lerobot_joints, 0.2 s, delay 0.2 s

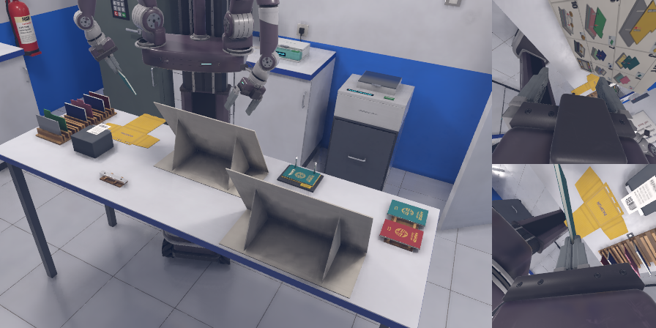R joints 46 5 30 125 10 43 87, 198 -293 299, -19 36 -91, 59 -70 -40, 5. L joints 32 16 44 110 50 34 -45, 309 229 225, 5 -48 -88, 55 -72 42, 94. Torso joints 856. Base. Camera 1700 409 915, -82 -8 -56, -12 99 3
{"right_j1.pos": 45.5, "right_j2.pos": 5.4, "right_j3.pos": 29.9, "right_j4.pos": 125.2, "right_j5.pos": 9.6, "right_j6.pos": 43.2, "right_j7.pos": 87.3, "right_grip.pos": 5, "left_j1.pos": 31.6, "left_j2.pos": 15.6, "left_j3.pos": 43.9, "left_j4.pos": 110.4, "left_j5.pos": 50.1, "left_j6.pos": 34.1, "left_j7.pos": -45.4, "left_grip.pos": 100, "t1.pos": 855.6, "forward.pos": 0.0, "left.pos": 0.0, "turn_left.pos": 0.0}

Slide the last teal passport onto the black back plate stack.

{"right_j1.pos": 30.8, "right_j2.pos": 5.1, "right_j3.pos": 32.2, "right_j4.pos": 129.8, "right_j5.pos": 28.4, "right_j6.pos": 45.2, "right_j7.pos": 98.7, "right_grip.pos": 0, "left_j1.pos": 22.2, "left_j2.pos": 7.7, "left_j3.pos": 46.5, "left_j4.pos": 115.9, "left_j5.pos": 57.0, "left_j6.pos": 39.2, "left_j7.pos": -50.2, "left_grip.pos": 100, "t1.pos": 855.6, "forward.pos": 0.0, "left.pos": 0.0, "turn_left.pos": 0.0}
